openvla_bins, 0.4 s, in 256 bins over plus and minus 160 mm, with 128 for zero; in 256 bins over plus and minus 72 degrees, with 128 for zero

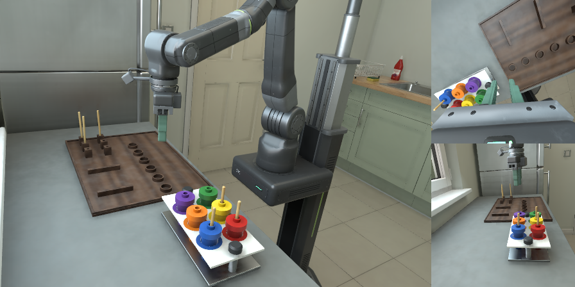R -141 -25 849, -9 92 38, -15 -39 91, 26. Base. Camera 523, 9 -92 -39

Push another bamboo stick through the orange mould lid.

69 106 173 128 128 128 60 128 128 128
